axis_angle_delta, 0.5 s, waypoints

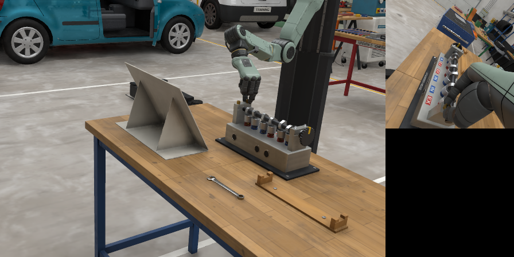R 637 -218 1041, 0 1 -100, 81 59 0, 0, tips 14 42 148, 23 65 150, 8 54 75, -14 52 67. Base. Camera 2388 -58 1549, -92 -20 -35, -23 97 7

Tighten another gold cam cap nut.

position: 0.1 -0.3 0.0; rotation: -0.03 -0.03 -1.00 7.4; thumb: 1.2 3.9 -1.8; index: 0.8 -3.8 -2.1; middle: 0.0 0.0 0.0; ring: 0.0 0.0 0.0
base: 0.0 0.0 0.0
